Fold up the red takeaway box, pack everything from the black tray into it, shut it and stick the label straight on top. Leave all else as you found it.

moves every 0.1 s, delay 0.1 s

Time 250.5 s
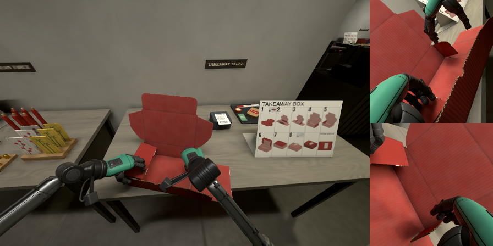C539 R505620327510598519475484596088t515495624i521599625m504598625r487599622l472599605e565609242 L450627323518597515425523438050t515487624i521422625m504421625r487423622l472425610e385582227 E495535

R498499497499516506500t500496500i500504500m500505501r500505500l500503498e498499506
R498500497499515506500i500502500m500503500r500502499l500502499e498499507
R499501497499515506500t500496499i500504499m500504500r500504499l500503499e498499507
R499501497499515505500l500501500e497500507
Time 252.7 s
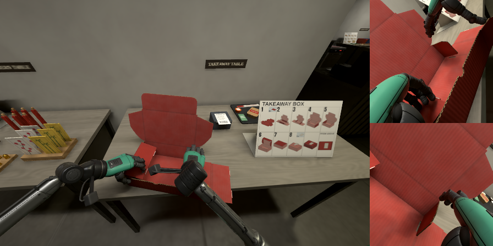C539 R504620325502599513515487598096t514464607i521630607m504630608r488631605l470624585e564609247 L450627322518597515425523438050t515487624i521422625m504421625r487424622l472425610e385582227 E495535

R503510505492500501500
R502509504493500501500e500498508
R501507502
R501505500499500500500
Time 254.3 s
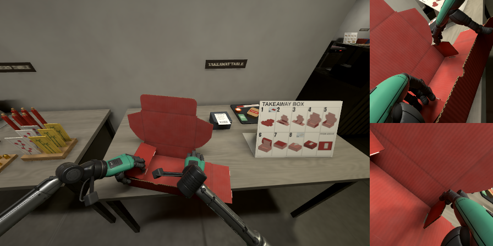C539 R505629324501600508515492599096t515463606i521630607m504632607r488631605l470624585e566608246 L450627323518597515425523438050t515487624i521422625m504421625r487425622l472425610e385582227 E495535

R500506498502500500500t500501500
R500508497503500499500
R500509497503500499500
R500508498503500499500m500497502 Lt500501500i500496500m500497500r500493500l500492500
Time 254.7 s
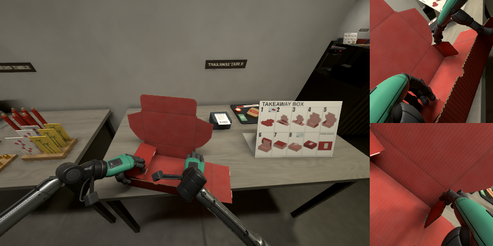C539 R505631323502599512515488598096t515463606i521630607m504631607r488631605l470624585e567608244 L450627323518597515425523438050t515486624i521422625m504421625r487425622l472425610e385582227 E495535

R500506500m500497503 Lt500507500i500491500m500492500r500486499l500486499
R500505500500500500500 Li500491500r500484499l500488499
Rm500497503 Lt500506500m500494500r500488499
Rm500496503 Lm500497501r500497500
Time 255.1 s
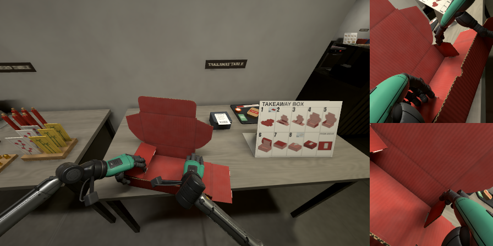C539 R505632323503599515515484598096t515463606i521630607m504632607r488631605l470624585e568608243 L450627323518597515425523438063t515492624i521414625m504414625r487411621l472412609e385582227 E495535

Lm500498501r500502501l500499500
Rm500496503
Rt500502502i500499501m500498502r500495504l501498503 L499500501499502501500t500502500i500497500m500496500r500500501l501499500
R501503502t500505504i500497502r500494505l501497504 L497500501499505502500t500502500r500499500
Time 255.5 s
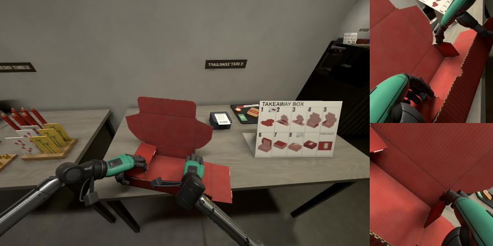C539 R505632323503599516514484598096t515463606i521630607m504631608r488631605l470624585e568608243 L450627323518597515425523438067t515494624i521413625m504412626r487411622l472410609e385582228 E495535

R501502503m500498501 L495501501498508503500t500505500i500494500m500493500r500495500l500496499
R501501504 L492501502497511503500t500505500m500493500l499495498
Ri500499501 L490500504498513503500t500505500i500495500m499494500r500495500l499495498
R500500503t500502502m500498502 L488500508499514501500t500505500i500496500m499494500r500495500l500495498
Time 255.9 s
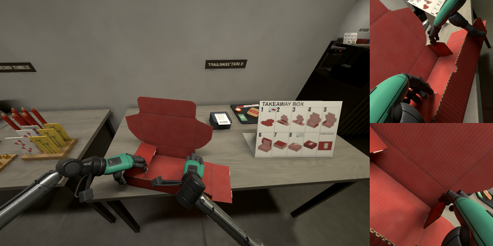C539 R505632323503599515514485598096t515467609i521627609m504630608r488625610l471621589e568608243 L447627323516598510416518448079t515499624i521407625m504403625r487407622l472406607e385581232 E495535

R500499503r500499501 L491500511499515500500t500503500m499497500r500497500l500497499
R501499503t500502502i500499501m500497502l500499501 L497500512499515500500i500499500m500499500
R501499502t500503501i500498501m500497502r500498501 L500500511500514501500t500499500i500501500m500504500r500501499l500501501
R501499502t500503501m500497502r500498501l501499501 L502500511500514501500m500505500
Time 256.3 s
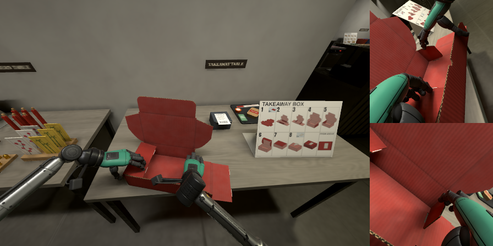C539 R505631324502599515514485598096t515468610i521626609m504630609r488624610l471620589e568608244 L444627326517598506408518466086t515503624i521404625m504399625r487403622l472402606e388582239 E495535

Ri500499501 L503500511500514501500t500497500i500503500m500505500r500503500l500502501
R500500501t500502502 L503501512500514500500t500499500i500501500m500501500
L502501513500514500500t500494500i500503500m500501500r500504500l500503501
L503500515500514500500t500492500i500504500m500502500
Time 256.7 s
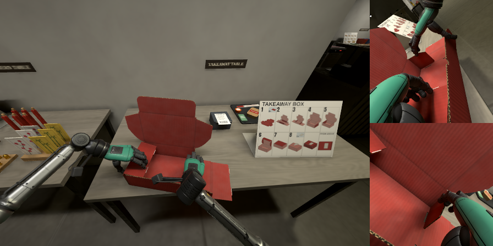C539 R505631324502599514515485598096t515471611i521625611m504628610r488622611l471619591e568608244 L445627332517598502402518489080t515500625i521406625m504404625r487406622l472405607e394584253 E495535

Ri500499501m500497502r500500501l500499500 L504500515499514500500t500493500r500504500l500503501
Rt500501501 L504500515500515500500t500494500i500504500m500504500r500503500l500503501
Rr500499501 L503500513500513500500t500495500i500505500m500504500r500503500
Ri500499501l500501499 L503500510500509500500t500495500i500505500m500505500r500502500
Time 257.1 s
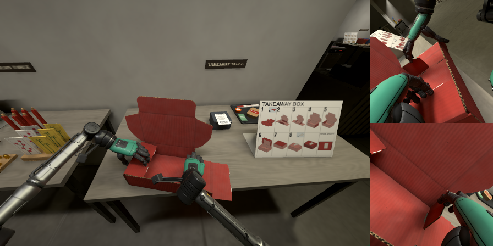C539 R505631324502599515515485598096t515472613i521624612m504627610r488623612l472616593e568608244 L447627338518598498402518511068t515492625i521410625m504407625r487410622l472409608e402582265 E495535

Rt500501501m500497502 L502500506500505500500t500495500i500505500m500504500
Lt500495500i500505500m500504500r500506500l500506501
Rt500501501i500499500r500499501 Lt500497500m500503500r500507500l500507501
Rt500501501i500498501m500497502 L500500500500500501500m500503500
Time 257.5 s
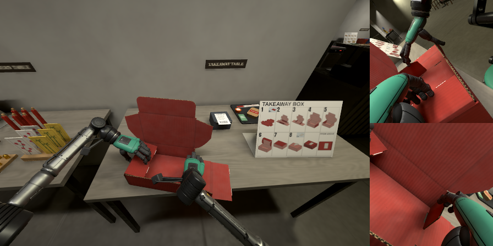C539 R505631324502599515515485598096t515473614i521623612m504627611r488622612l472616593e568608244 L448627340518598497403519518060t516489625i521414625m504411625r487415622l472413609e404582268 E495535

Rt500501501 Lt500499500r500504500l500503500
Rt500502501m500497503
Ri500499501m500497503 Ll500501500
Rt500502501i500499501m500496503 Lt499500500
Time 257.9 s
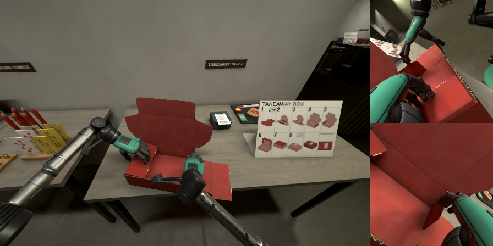C539 R505630324502599515515485598096t515474615i521621613m504626612r488621613l472616593e568608244 L448627340518598497403518518060t516489625i521416625m504413625r488420622l472417609e404582268 E495535

Rt500502501i500498501 L500500499
Rt500502501i500498501m500496502 Ll500501500
Rt500502501r499497502l500498502
hold
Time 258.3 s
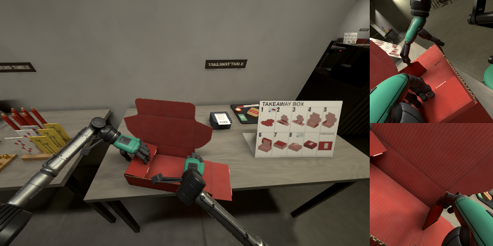C539 R505630324502599515515485598096t516476616i520619614m504623614r488621613l472616593e568608244 L448627339518598497403518518060t515489625i521416625m504413625r488420622l472418609e403582268 E495535

Rm500498502r500497502
Rt500502501i500499501
Rm500498502 L501502501501500502500t500501500r500499500l500498500
Rt500502501m500497502r500499501l500499501 L502504501501500505500t501500500m500503500r500497500l500496500
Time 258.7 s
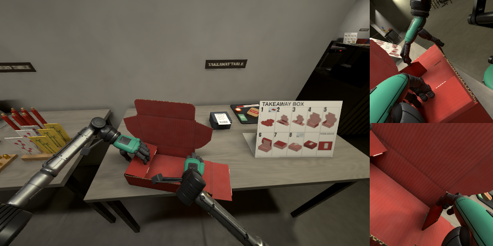C539 R505630324502599515515485598096t515477617i520619615m504622614r488617615l472614595e568608244 L448627340517598497403518518059t515489625i521416625m504413625r488420622l472419609e403582268 E495535

Ri501499501r500504497l499503497 L503506502501500508500t500497499i500502500m500501500r500501500l501500500
L503507502501500508500t501488499i500506500m500503500r500500501l501500500
Rm500497502r500499501l500498502 L501508502501500507500t501476496i499512499m500505499r500502500l500503500
Rt500499500r500495504 L500509501501500505500t502466492i499517498m500508499
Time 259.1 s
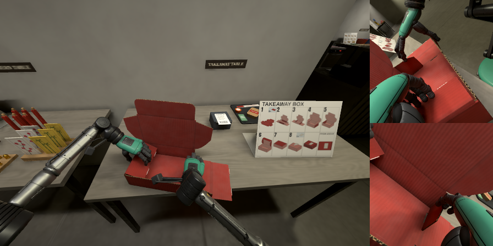C539 R505630324502599515515485598096t515479617i521618616m504622615r488620613l472615594e568608244 L448630340507600498402507518055t515487624i521419625m504416625r488419622l473417609e404581269 E495535

Rt500498499r500501499l500503497 L500509501501500503500t502468492i499516497m500507499
Rt500497499i500501500 L499509500501500503500i500518496m500510499r500503500l500503500
Rr500498501l500499501 L499508500t500493499i500511498r500509500l500508500
Rt500498499m501496502r500501499l499503497 L500506500500500501500t499504503i500506500m500505501r500511500l500510500
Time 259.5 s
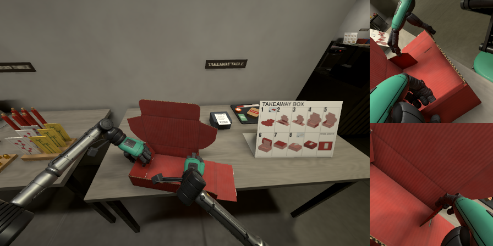C539 R505630324503599515515485598096t515477617i521618616m503624615r488620613l473615595e568608244 L447633340501600500402501518018t516462619i521432624m504426624r488422622l472420609e404582268 E495535

Rt500497498i500501499r500501499l499503497 Lt499507503i500503500m500500501
Rl499503497 L499503500500500501500t499507503i500501501r500505500l500505500
Rm501495503l499503497 Li500499501r500502500
Lt500511502i500494501m500499501r500495500l500496500
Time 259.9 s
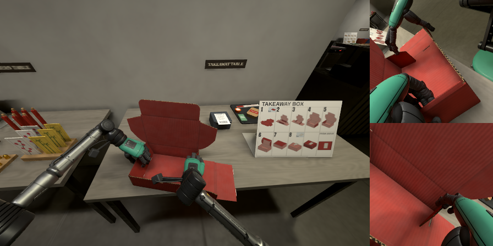C539 R505630324502599515515485598096t515474615i521619615m504624615r488620613l472614595e567608244 L447634340500600500402500518024t515469623i521432625m504428624r488432622l472430609e404582268 E495535

Rm501494503l500503497 Lt500513501i500490501m500496501r500491500l500491500
Rm500493503 Li500490501r500490500
Li501493500m500497500r500495500
Rm500492503 Lt500502500i500499500m500499500r500499500
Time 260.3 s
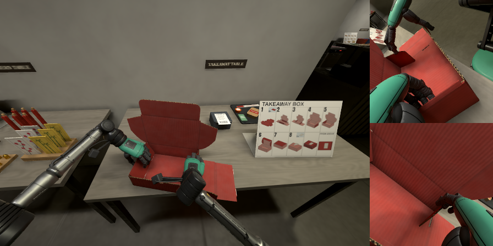C539 R505630324503599515515485598096t515474615i521619615m504624615r488621613l473614595e568608244 L447634340500600500402500518042t515481624i521423626m504424625r487424622l472423610e404582268 E495535

Rm501492503 Li500502500
Rm501491503 Lt500498500i500501500m500499500
L500501501t500499500i500501500m501500500r500503500l500502500
Rm501491503 L500502501t501492499i500504499m500502499r500505500l500504500
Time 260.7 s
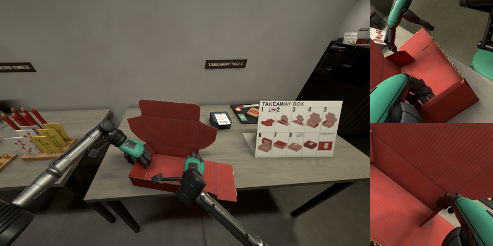C539 R505630324503599515515484598096t515474615i521619615m504622616r488621613l473614595e568608244 L447634340500600500402500518045t515482624i521421626m504422625r488423622l472422610e404582268 E495535

Rm501491504 L500503501
L500505500m500503500r500501500l501503500
L500505500t500496500i500503500r500501500l501502500
L500505501500499500500i500503500m500502500r500501500l500502500
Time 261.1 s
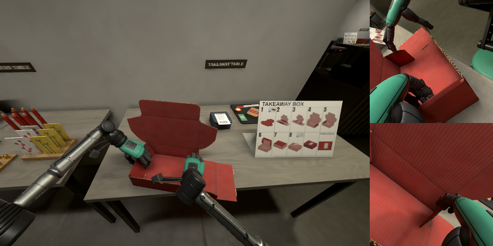C539 R505630325503599516515484598096t515474615i521619615m504621617r488621613l473614595e568608244 L447635340500600500402500518035t516475623i521425625m504425625r487426622l473426610e404582268 E495535

Rm501492503 L500505501t500497500i500503500m500503500l500502500
L499505500i500504500m500503500l500503500
L499505500t500496499i500504500m500503500r500501500
L499506500t500496499i500505500m500504500r500502500l500502500
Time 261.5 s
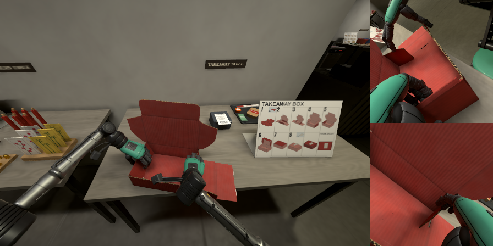C539 R505630325503599516515484598096t515474615i521619615m504621617r488621613l473614595e568608244 L447637341501600500401501517030t516472623i521427625m504427625r488427622l473429610e405583268 E495535

Rm501491503 L499506500t500495499i500505499l500502500
Lt500495499i500506499m500504500
L498504500t500494499i500506499m500504500r500502500l500502500
Lt500494498i500507499m500504499l500502500
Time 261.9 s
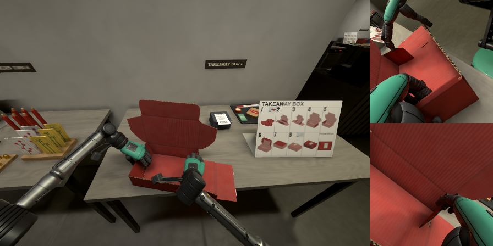C539 R505630325503599516515484598096t515474615i521619615m504620617r488621613l473615595e567608244 L447638341501600500401501517022t516466622i521430625m504430625r488429622l472431610e405583268 E495535

Lt500494498m500505499r500502499
Lt500493498i499508499m500505499r500502499l500502500
Lt501492498
Lt501491497i499509498m500505499
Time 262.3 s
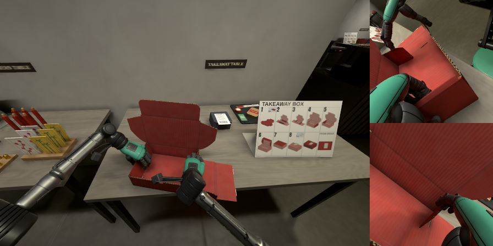C539 R505630325503599516515484598096t515474615i521619615m504620617r488621613l473615595e567608244 L447638341501600500401501517019t516465622i521431625m504431625r488431621l472433610e405583268 E495535

Lt501489497i500510498m500506499l500501500
Lt501488497
Lt501487496i500511498m500506499r500501500
Lt501486495i500512497m500507498l500502500
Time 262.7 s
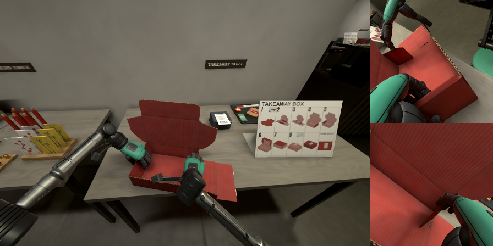C539 R505630325503599516515484598096t515474615i521619615m504620617r488621613l473615595e568608244 L447638341501600500401501517017t516464622i521432625m504432625r488431621l472434610e405583268 E495535

Lt502484494i500513497m500508498r500502500
Rt499500500 Lt502483494m500508498
L499502500t502482493i499514496m500508498r500502500
Lt502481493i499514496m500509498r500502500l500501500
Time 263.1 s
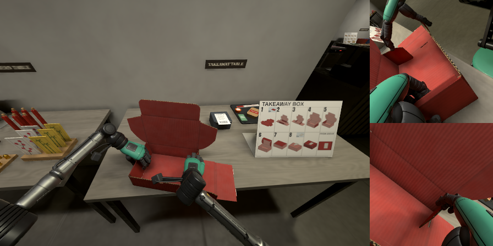C539 R505630325503599516515484598096t515474615i521619615m504620617r488621613l473615595e568608244 L447638341501600500401501517015t516463622i521433625m504433625r487432621l472435610e405583268 E495535

Lt502480492i499515495m501509497
Lt502479491i499516495m501509497r500503499l500502500
Lt503478490m501510497
Rt500501501 Lt503477490i499517495l501503499
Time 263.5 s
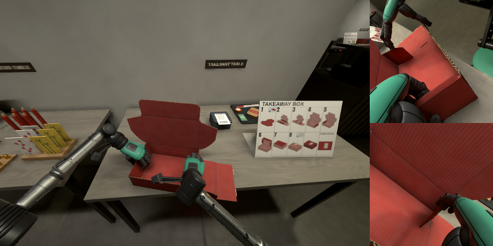C539 R505630325503599516515484598096t515474615i521619615m504620617r488621613l473615595e568608244 L447638341500600500401500517014t516463622i521434625m504434625r487434621l472436610e405583268 E495535

Lt503476489m500510496
hold
Rl499503498 Lt503474488i500517494m500510496
Li500518493r500502500l500502500
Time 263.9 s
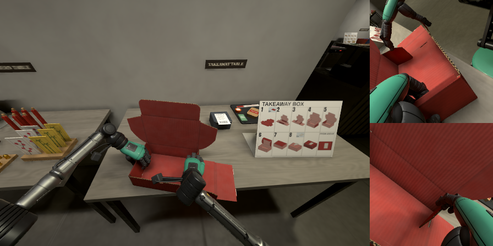C539 R505630325503599516515484598096t515474615i521619615m504620617r488621613l472615594e568608244 L447638341500600500401500517012t516462622i520435625m504435625r487434621l472437609e405583268 E495535

L500501500499500498500t504473487m500510496
Rt500500499 L500501500499500496500t504472486i499519493m500511496r500503500
L500501500499500494500t504471485
Rt500499499 L501500500499500493500i500520493r501504499
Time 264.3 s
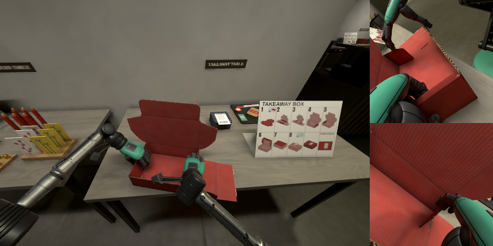C539 R505630325503599516515484598096t515475615i521619615m504620617r488621613l472617592e568608244 L447638340504600499402504517012t516462622i520435625m504435625r487435621l472437610e405583268 E495535

L501500500499499493500t505470484i500520492m501511495
L501499501499499493500
L502499501499500495500t504469484i499521492m501512495r500504499
L502499501500500497500
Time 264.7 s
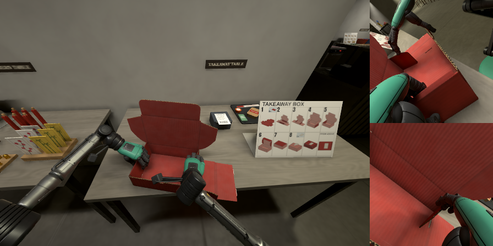C539 R505630325503599516515484598096t514474614i521619615m504620617r488621613l472617592e568608244 L447638340513599497402513517010t516461621i521436625m504435625r488435621l472436610e406584268 E495535

Rt501500500 L502499501500499498500
Rm500493503
hold
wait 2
L503499501500500500500
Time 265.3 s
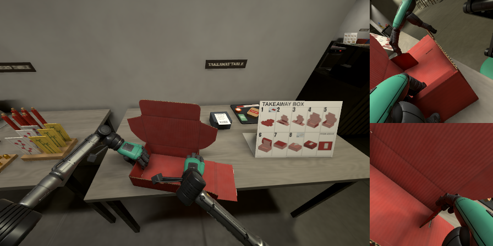C539 R505630325503599516515484598096t515473614i521619615m504620617r488621613l472617592e568608244 L447638340514599497403515517010t516461621i522436625m504435625r488435621l472436610e407584269 E495535

Rm501494502 L503500501501500502500t504471484i498521491r500505498l500504499
L503500501501499503500
L502501500501499504500
L503502500501499505500
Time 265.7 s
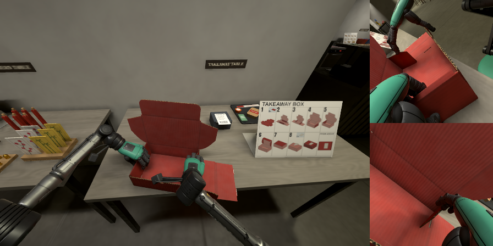C539 R505630325503599516515484598096t515473614i521619615m504620617r488621613l472617592e568608244 L447638341509600499402509517009t516460621i521436625m504436625r487436621l472437609e406583269 E495535

L503503501501499506500
L503503501501500506500
L503504501501500505500
L503504501501499505500
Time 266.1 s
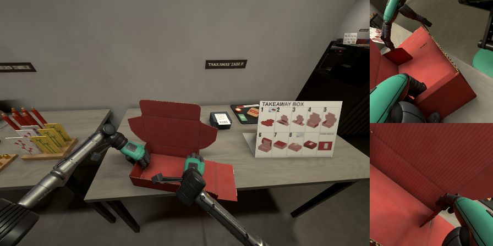C539 R505630325503599516515484598096t515473614i521619615m504620616r488621613l472617592e568608244 L447639341501600500402500518008t516460621i521437624m504437625r487437620l472438609e406583269 E495535

Rm500494502 L502505500501499506500
Rm500494503 L502505500500499505500t504472485r501502500l499500500
L502506501500500503500
L502506501500500502500
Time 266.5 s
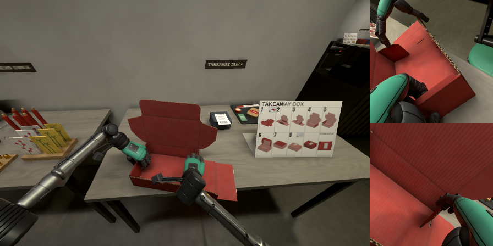C539 R505630325503599516515484598096t515473614i521619615m504620617r488621613l472617592e568608244 L447639341494600501402494517006t516459621i520439624m504438624r488438620l472439609e405583269 E495535

Lr500502500l501500500
Rm501494502
hold
Lt503473486r500503499
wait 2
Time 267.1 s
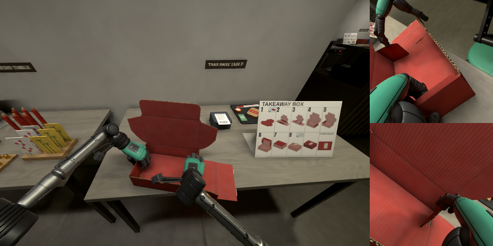C539 R505630325503599516515484598096t515473614i521619615m504620617r488621613l472617592e568608244 L447639341493600502402493517006t516459621i521439624m504438624r488438621l473439609e405583269 E495535

Lt502479491i500514495m500507497r500502500
Lt501486495i500510497m500505498r500501500
L502505500501500499500t501490497i500508498m500504499
L501505500503500498500t500492498i500506498m500502499
L500505500506500497500t500493498i500504498r500500501
L500504500508500497500t500494498i500503499m500501499r500499500
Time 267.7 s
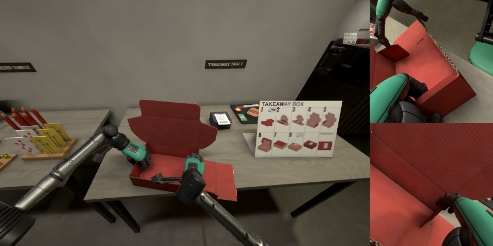C539 R505630325503599516515484598096t515473614i521619615m504620617r488621613l472617592e568608244 L447639341496600505402495517008t516462622i521439624m504439624r488439621l473439609e405583268 E495535

L499504500508500496500t500492498i499504500m500502500
Rm500495502 L499503500508500496500t500493498i499504500r500501500
L499503499508500496500m500502500r500501500
L499503499508501496500t500494498m500503499
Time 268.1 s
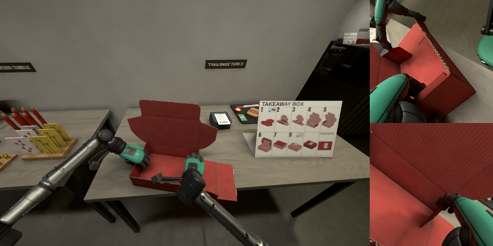C539 R505630325503599516515484598096t515473614i521619615m504620617r488621613l472617592e568608244 L447639341501599517401498517008t516462622i521438625m504438624r488438621l473439609e401585262 E495535

L499503499509501497500
L499503500509500497500t501494499e492501486
L499504500509500497500
L499504500509501498500
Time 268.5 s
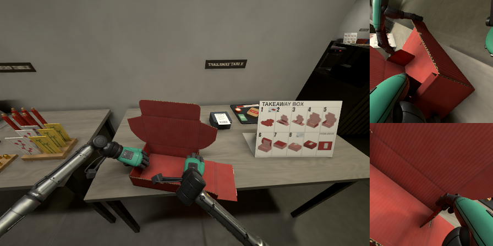C539 R505630325503599516515484598096t515473614i521619615m504620617r488621613l472617592e568608244 L447640341507595531402502517008t515461623i521438625m504438624r488438621l473439609e397586254 E495535

L499504499509501498500
Rm501496502 L499504499508500497500i500505499
L500504500507500498500
L500503500505500499500
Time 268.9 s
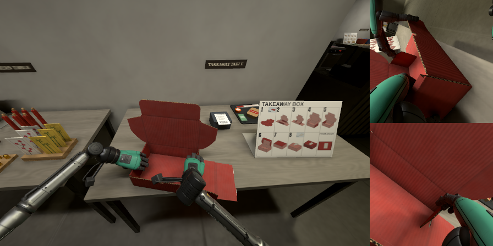C539 R505630325503599516515484598096t515473614i521619615m504620617r488621613l472617592e568608244 L447640340510590542402503518008t515462623i521439625m504438624r488438621l473439609e395587249 E495535

L499503501
Lt502493498
hold
hold
Rm500495502 L500503501501500500500
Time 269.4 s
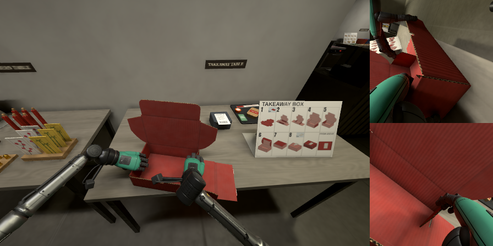C539 R505630325503599516515484598096t515473614i521619615m505620617r488621613l472617592e568608244 L447640340511589544402503518008t515461623i521439625m504438624r488438621l473439609e395588248 E495535

L500504500502500500500
L499504500502500500500
L499505500503500499500
L500506500503500499500
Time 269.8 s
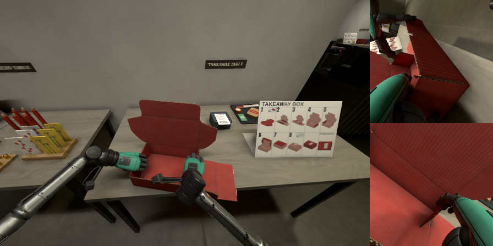C539 R505630325503599516515484598096t515474614i521619615m504620617r488621613l472617592e568608244 L447641340512587548402503518007t515461623i521439625m504438624r488438621l473439609e395588246 E495535

L500506500503500500500
Rm500496502 L500506500503500500500
L500507500503501500500
L500507500503501500500
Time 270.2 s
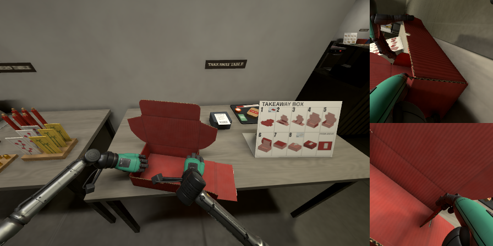C539 R505630325503599516515484598096t515474614i521619615m504620617r488621613l472617592e568608244 L447641341512585551402503518007t515461623i521439625m504439624r488438621l473439609e395588245 E495535

L499508500
hold
hold
Rm499495502
Lt502492498i500505499m500502501
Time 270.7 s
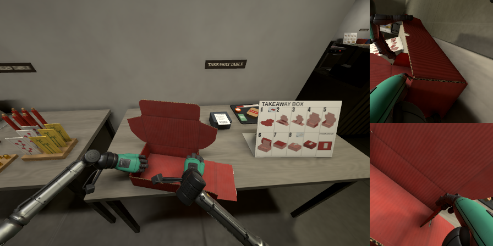C539 R505630325503599516515484598096t515474614i521619615m504621617r488621613l472617592e567608244 L447641341512585552402502518007t516461623i521439625m504439624r488438621l473439609e394588245 E495535

hold
hold
L500508500502500499500
Rm501495502 L500509500
